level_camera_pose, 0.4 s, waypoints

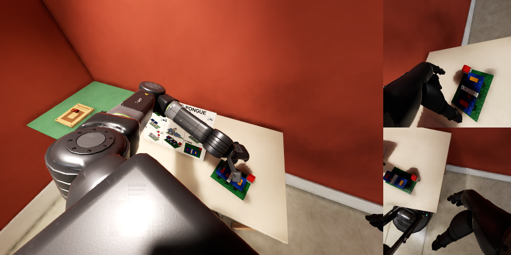R 471 399 -24, -59 77 -25, 46 57 67, 96, tips 15 -12 123, 21 106 124, 4 106 125, -13 107 122, -28 104 102. L 181 530 216, 0 100 0, -96 0 -29, 72, tips 15 12 123, 15 -106 124, 7 -44 74, -10 -40 66, -22 -39 60. Base. Head 40 52. Camera 722, 0 79 62, 100 0 0
R618600244441577475546557567096t500500500i500500500m500500500r500500500l500500500 L545633304500600500404500471072t500500500i500500500m500500500r500500500l500500500 B500500500 E500500

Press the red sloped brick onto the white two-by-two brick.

done
